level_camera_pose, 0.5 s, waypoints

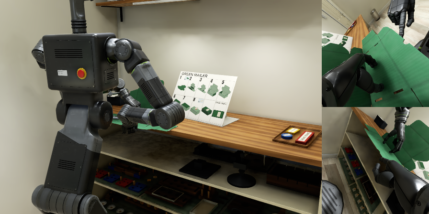R -193 574 1568, 1 99 16, 0 -16 99, 0, tips 37 83 87, 27 136 105, 5 40 63, -9 38 59, -21 38 54. L -182 530 1805, 5 100 6, -83 1 56, 62, tips 15 -8 124, 24 -84 125, 7 -85 125, -10 -40 66, -21 -39 60. Base. Camera 1367, -1 25 97, 100 3 0
R452643642501599516500484599000t500500500i500500500m500500500r500500500l500500500 L455632701505600506417501556062t500500500i500500500m500500500r500500500l500500500 B500500500

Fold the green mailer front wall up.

R461626650500600498487502599000i492505495l501501501 L454637701504600506417500556062t498498500i501493501m500500501l500499500 B500501500
